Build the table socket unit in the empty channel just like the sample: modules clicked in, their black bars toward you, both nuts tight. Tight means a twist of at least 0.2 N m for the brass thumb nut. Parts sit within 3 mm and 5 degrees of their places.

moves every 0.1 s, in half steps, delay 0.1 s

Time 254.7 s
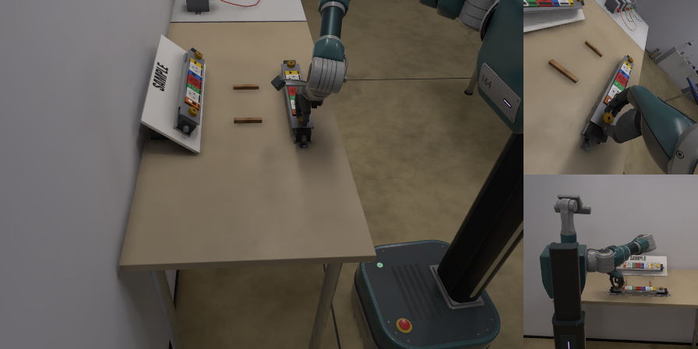C545 R531670478500600501490499600017t514531624i523563625m506562624r490541558l479540552e554587522

R504500499500532500500
R503500500500546500500i498484494r500501499l500501499
R503500500500558500500
R503500500500566500500
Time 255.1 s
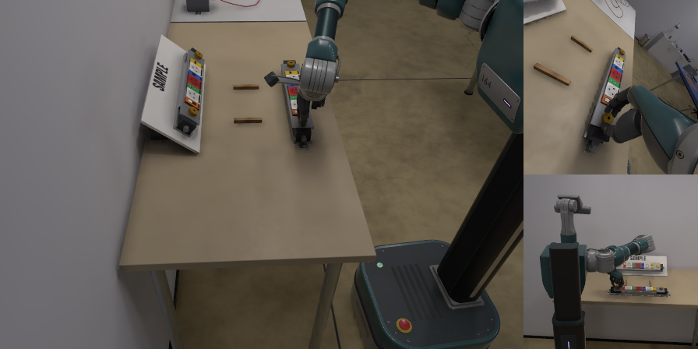C545 R531670478500600500512500599017t514531624i523563625m506562624r490542557l478541551e554588520

R503500500500570500500e496510493
R501500499500572500500
R501500499500570500500
R503500500500570500500
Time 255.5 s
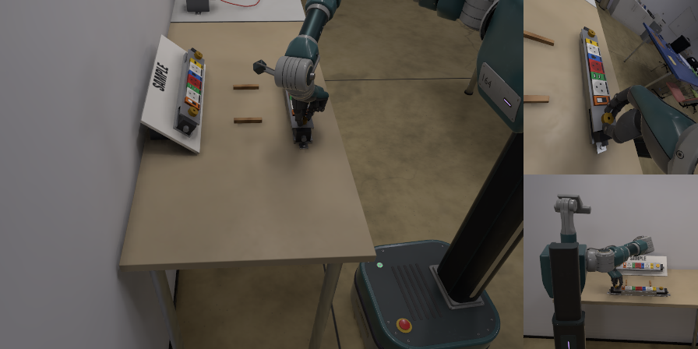C545 R531670478500600501559499581016t514531624i523563625m506562624r490542556l478542551e553591519

R503500500500570500500
R501498499500570500500
R503498500500570500500
R504498499500570500500t506526490i498486495m500490496r500501499e517500523
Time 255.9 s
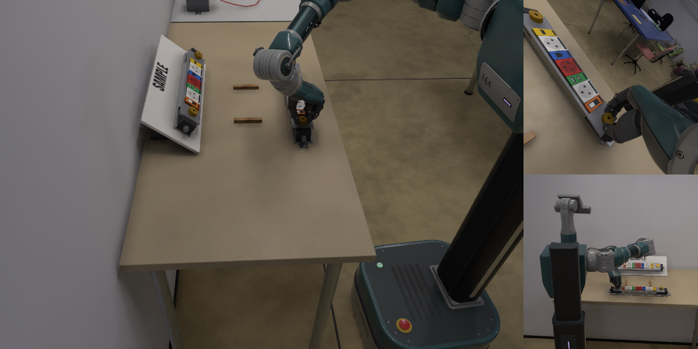C545 R531670478500600501591499541016t513531624i523562625m506562624r490542556l478542551e555593522

R504498499499570501500t506522492i499489496m500492497
R504498499499570501500t507525491i498488496m500491497
R504498499499570499500t507528489i498487495m499488495
R503498497499570499500t507530488m499487494
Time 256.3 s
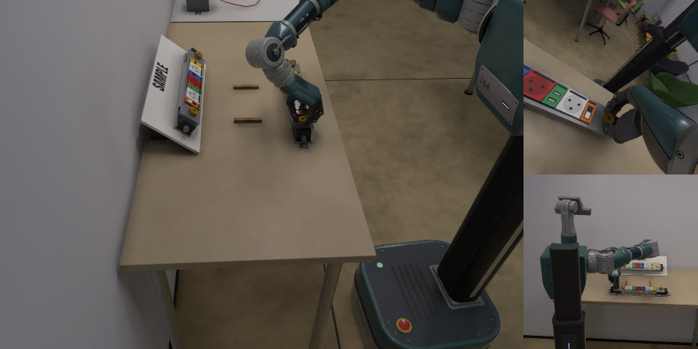C545 R531670478501600501599500490017t513531624i524561625m506563625r490543556l478542551e560594528

R501498496499570501500
R501498496500570503500t508529488
R503498497499570501500m499486494
R503498497500570500500
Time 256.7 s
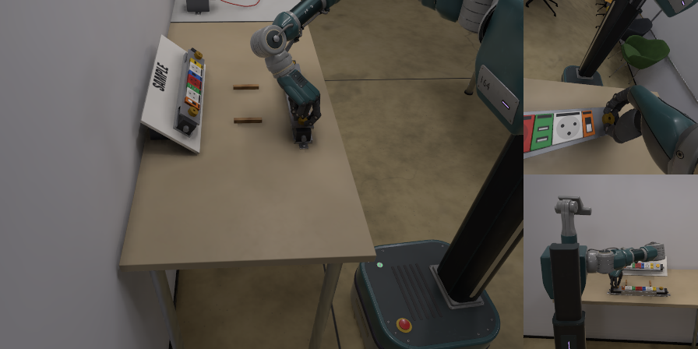C545 R532670478501600500581499441015t510532623i525560624m506564625r490543556l478542551e568595536

R501498496500570500500t512528489i496489496m500486494e546494533
R501498496499566501500
R501498496499550501500
R499498496500534503500t515528489i497488496m500485494
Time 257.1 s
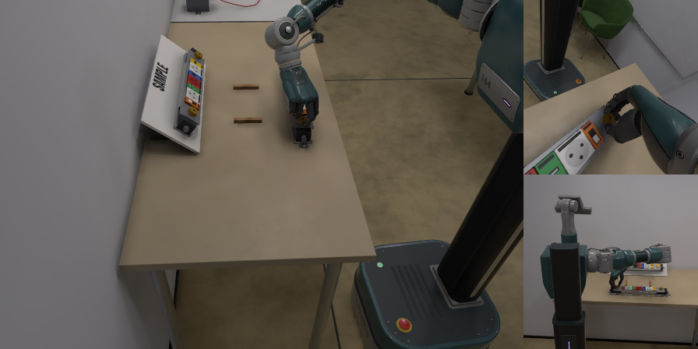C545 R532670478501600499542499409014t509532623i524559624m506564625r490543556l478542551e578594543

R499498496500526503500
R499498496500524503500t516528488m499485493
R499498496500524500500
R501498499500494500500t518529488m499484493
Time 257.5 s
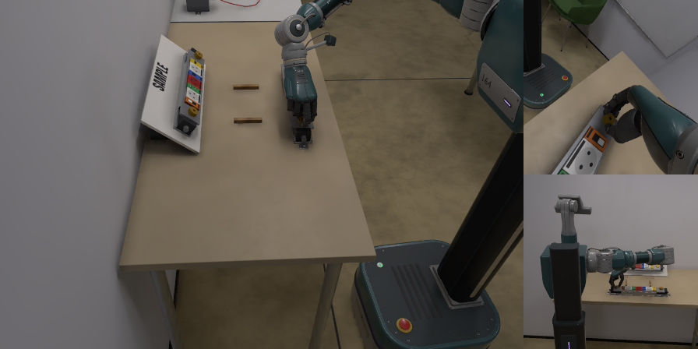C545 R532670478501600499522499402014t508532623i525559624m506564625r490543556l478542551e583593546

hold
hold
hold
hold
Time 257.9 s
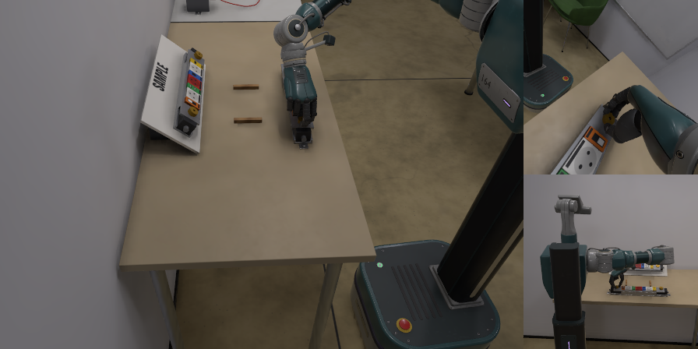C545 R532670478501600499525499403015t511532623i525559625m506564625r490543556l478542551e583593546

Rt511518494i498493497m500491496
Rt502503499i500499499m500498499
R501496499t500499500i500501500m500501500
R501494499t500499500i500502500m500501500
Rt501499500i499502500m500501500
R501492499t501498500i500502500m500502500
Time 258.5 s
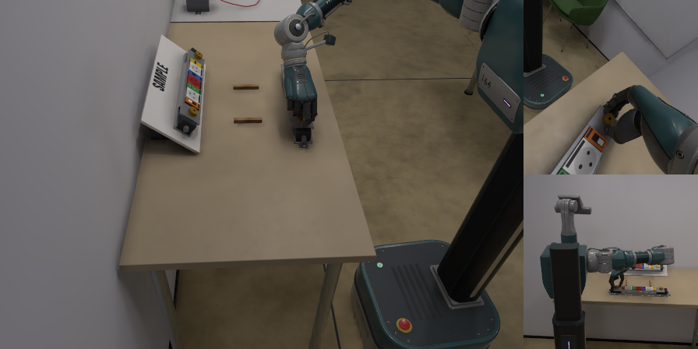C545 R532669478501600499525499403019t510529624i525561625m506566625r490543556l478542551e583593546

R501482499t502492500i500508500m500507500r500498502l500499502
R501466501t503489500i500513500m500510500r500499503l500499503
R507438502t503492500i499511500m501506500r500498507l501498506
R517412500i499505500l500500504
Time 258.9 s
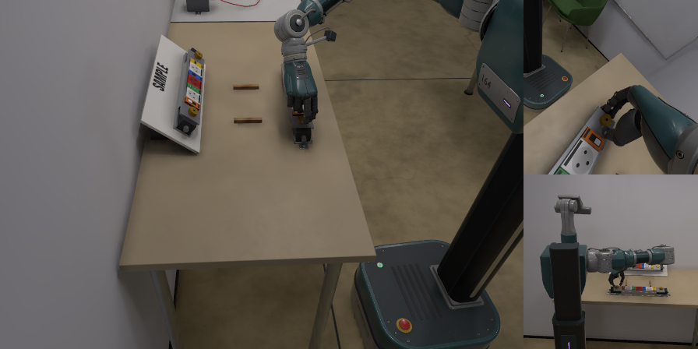C545 R532665478501600499524499403034t512522624i525570625m506573625r490542557l478541552e584592547

R531398498t501500501r500499503l500500502
R544398499t501500501r500500502l500500502
R547410502r500500502
R542428504r500500502
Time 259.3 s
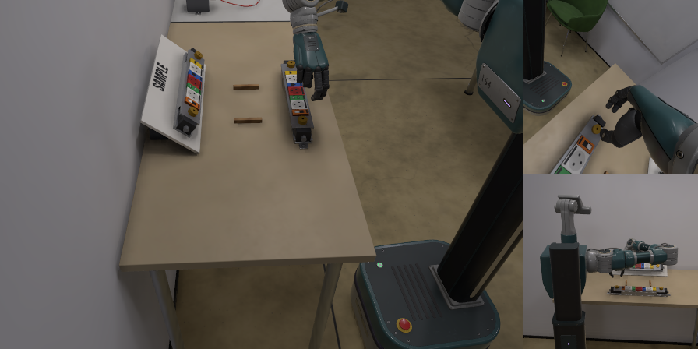C545 R538645478500600499525499403041t514519624i524575625m507575625r490540563l478540557e592589550

R531450501r500500502l501500502
R523468498
R511484497
Rl500499501
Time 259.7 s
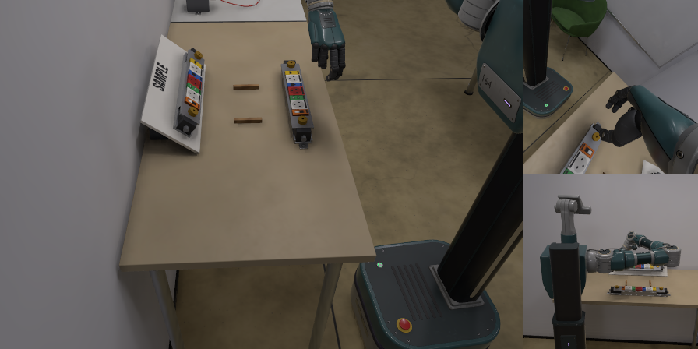C545 R544633479500600499524499403041t515519625i524575625m507575625r490540565l479540559e597588552

R501498499
hold
hold
hold
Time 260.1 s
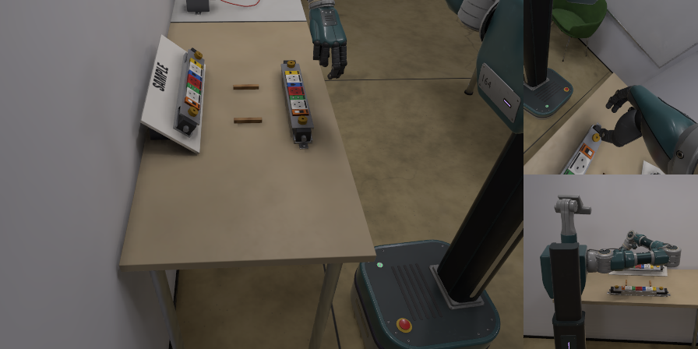C545 R545633479501600499525499403041t515519625i524575625m507575625r490540566l479539560e598587553

hold
hold
hold
hold
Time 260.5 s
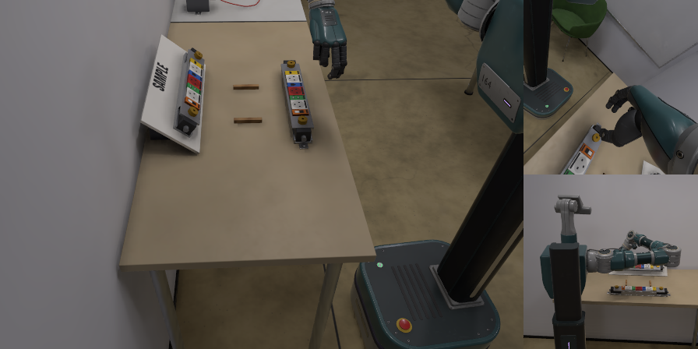C545 R545633479501600499525499403041t515519625i524575625m507575625r490540566l479539560e598587552

hold
hold
hold
hold
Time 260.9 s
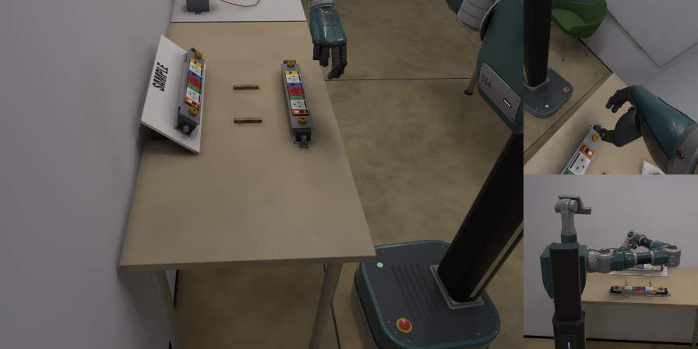C545 R545633479501600499525499403041t515519625i524575625m507575625r490540566l479539560e598587552

done
